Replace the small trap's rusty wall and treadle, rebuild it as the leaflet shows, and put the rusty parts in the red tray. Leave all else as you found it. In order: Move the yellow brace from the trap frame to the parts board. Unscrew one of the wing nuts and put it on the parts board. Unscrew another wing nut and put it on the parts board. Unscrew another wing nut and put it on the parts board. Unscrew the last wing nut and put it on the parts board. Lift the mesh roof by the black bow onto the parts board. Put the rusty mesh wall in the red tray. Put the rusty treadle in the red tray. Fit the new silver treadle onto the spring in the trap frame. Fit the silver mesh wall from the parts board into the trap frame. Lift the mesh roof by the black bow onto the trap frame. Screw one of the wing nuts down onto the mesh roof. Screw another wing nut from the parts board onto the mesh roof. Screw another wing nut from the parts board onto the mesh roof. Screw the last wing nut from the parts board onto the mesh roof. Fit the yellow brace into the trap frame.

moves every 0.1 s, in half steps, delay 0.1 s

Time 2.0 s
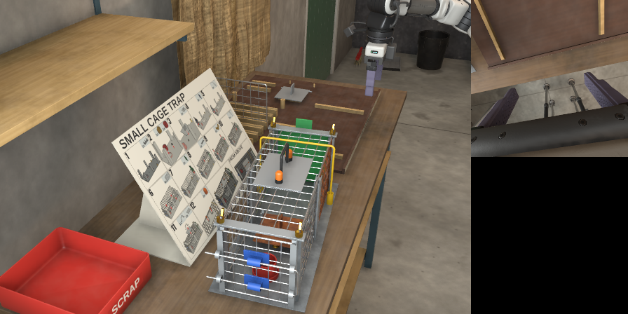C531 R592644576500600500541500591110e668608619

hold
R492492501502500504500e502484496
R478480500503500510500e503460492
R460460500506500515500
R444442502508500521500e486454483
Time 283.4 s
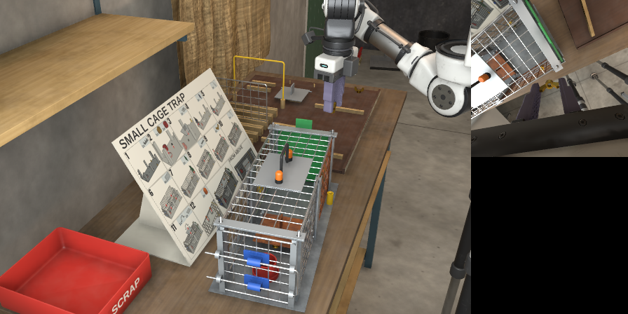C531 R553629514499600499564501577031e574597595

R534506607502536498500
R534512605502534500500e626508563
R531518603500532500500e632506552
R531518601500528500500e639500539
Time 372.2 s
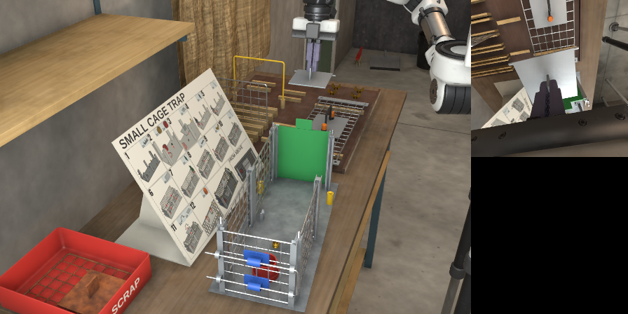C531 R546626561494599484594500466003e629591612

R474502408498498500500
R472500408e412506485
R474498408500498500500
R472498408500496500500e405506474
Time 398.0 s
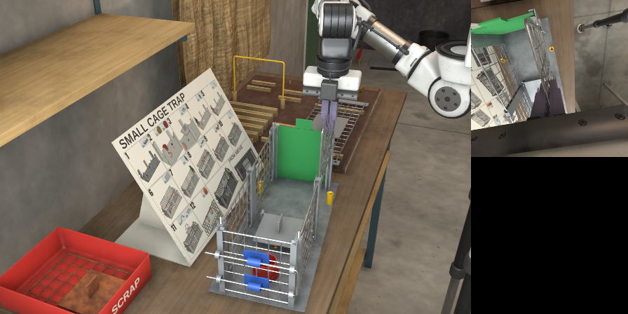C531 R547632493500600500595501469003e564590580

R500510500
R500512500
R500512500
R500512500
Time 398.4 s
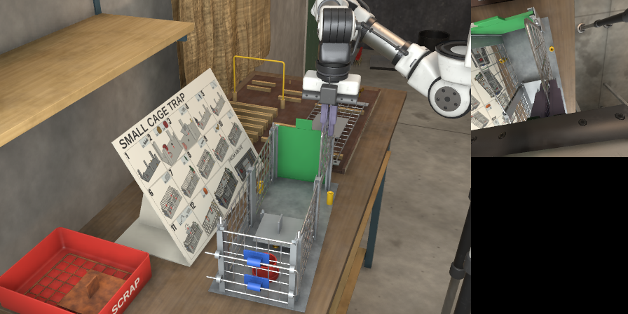C531 R546635493500600500595500469003e564591580

R500512502
R500512502
R500510500
R500510498
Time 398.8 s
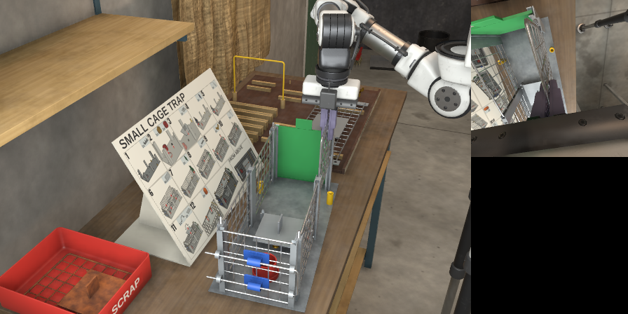C531 R547637493500600500595500469003e564592581

R500512500
R500512500
R500512502
R500510500
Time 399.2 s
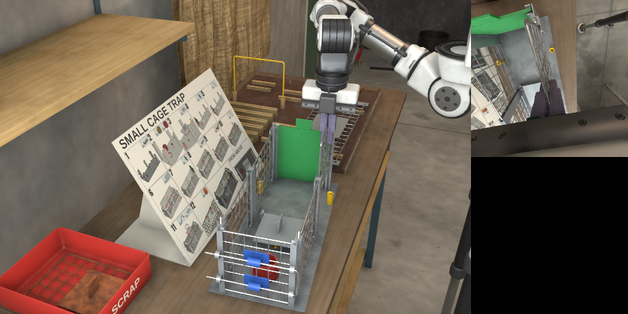C531 R546640493500600500595500469003e563593581

R500510500
R500510500
R500512500
R500512500
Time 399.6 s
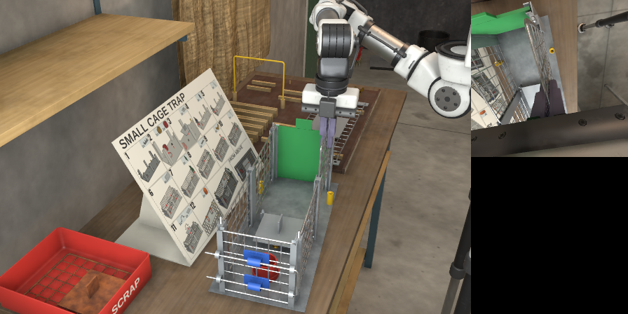C531 R546642493500600500595500469003e563594581

R500512500
R500510500
R500510500
R500512500
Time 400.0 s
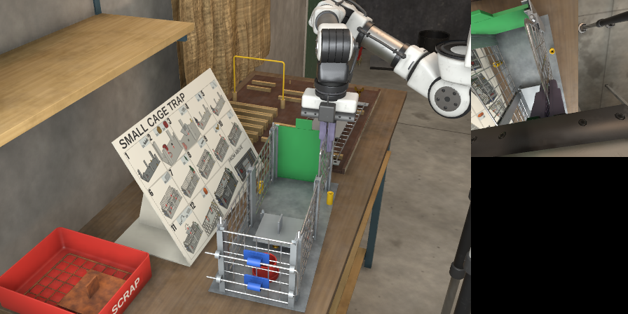C531 R546645493500600500595500469003e563595581

R498512500
R498512500
R500510500
R500512500
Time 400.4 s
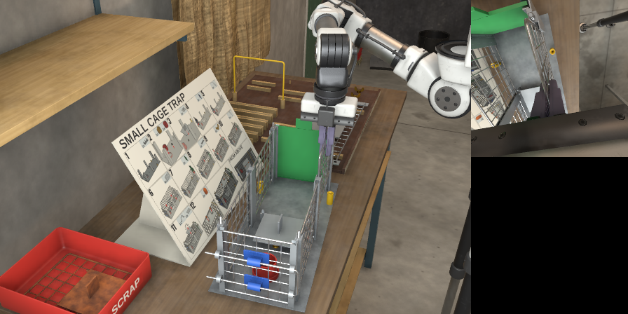C531 R546647493500600500595500469003e562596581

R500512500
R500512500
R500510500
R500510500
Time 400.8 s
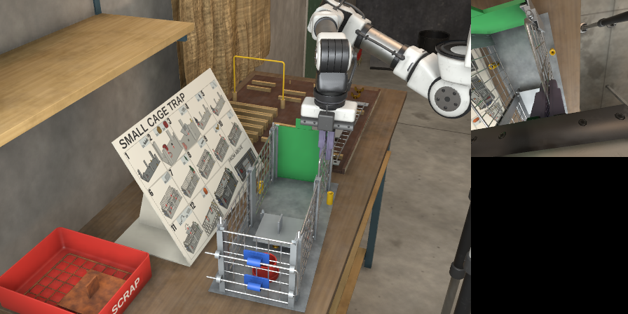C531 R546650493500600500595500469003e562597582

R500510500e494512501
R500512500
R500512500
R500512500
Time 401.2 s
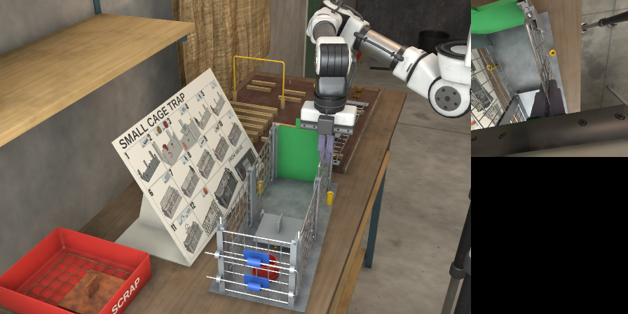C531 R546652493500600500595500469003e561599582

R500510500
R500512500
R500512500
R500512500
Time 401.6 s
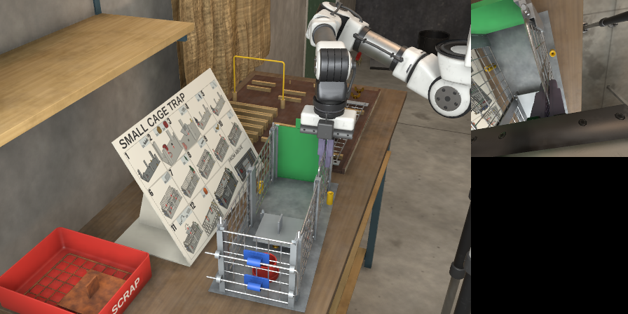C531 R546655493500600500595500469003e561600582

R500510500
R500510500
R500510500
R500510500
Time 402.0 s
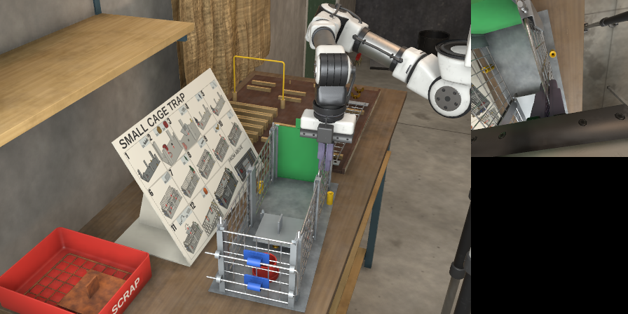C531 R546657493500600500595500469003e560601582

R500512500
R500512500
R500510500
R500506500
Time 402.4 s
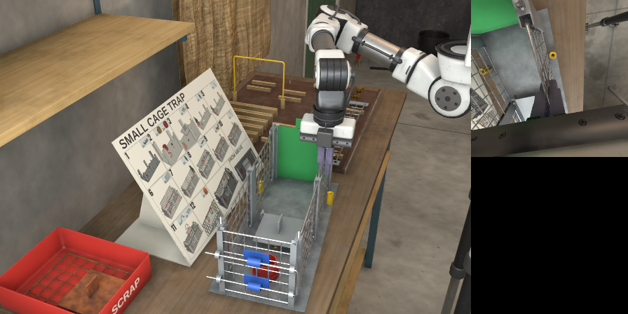C531 R546660493500600500595500469003e560602582

hold
hold
R500500500
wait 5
R500498500500500500521
hold
hold
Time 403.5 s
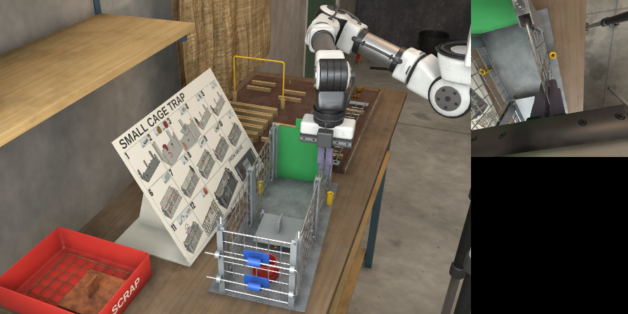C531 R546660493500600501595500469005e560602582

hold
hold
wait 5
R500484500
R500466498
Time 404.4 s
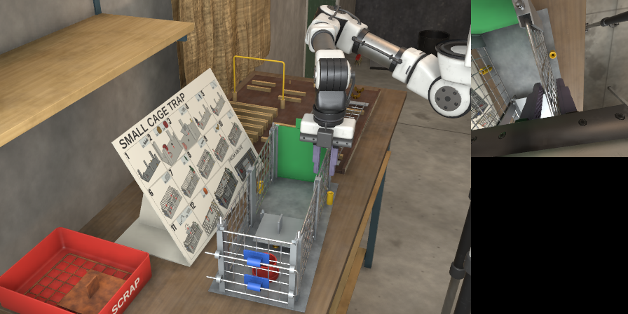C531 R546659493500600501595500469024e560602582

R500442498
R498430500
R497422510
R496422523
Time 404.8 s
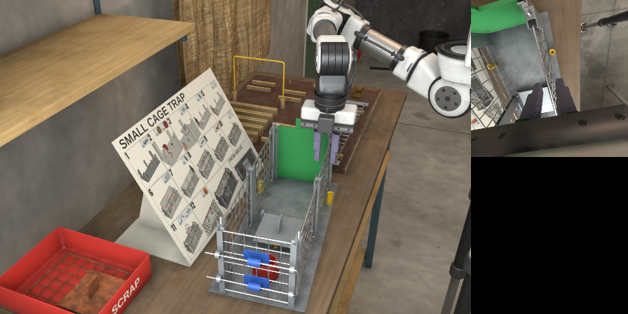C531 R546649493499600500595501469024e561597581

R497428528
R497440528
R496456523
R498470516
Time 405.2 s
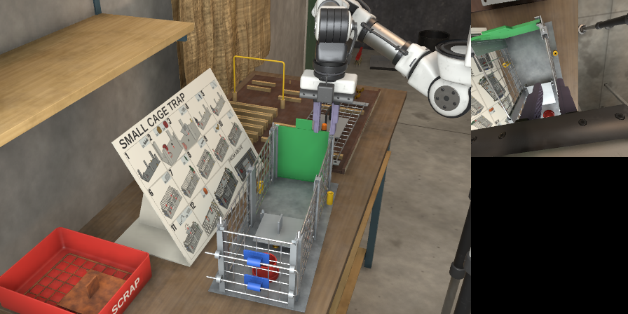C531 R546634498500600500595501469024e566593584

R499486508500500498500
hold
R500500500
hold
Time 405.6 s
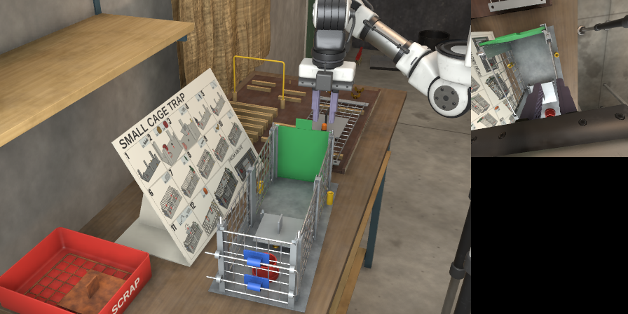C531 R545630500500600500595500469024e567592585

R500500504500500500506
R502500518
R504500538
R507498562500502500500
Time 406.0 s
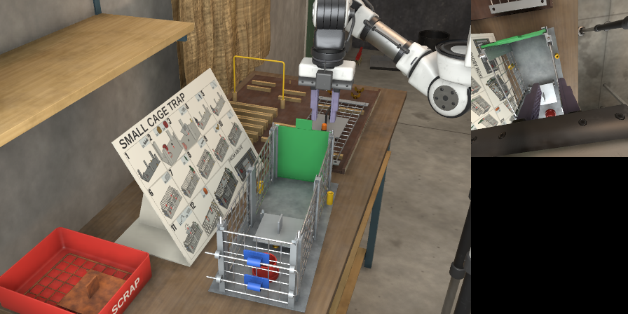C531 R546630502500600500595500469030e568592586

R509498580500504500500
R511498587
R511500587500504500500e571516561
R511500587e582502555
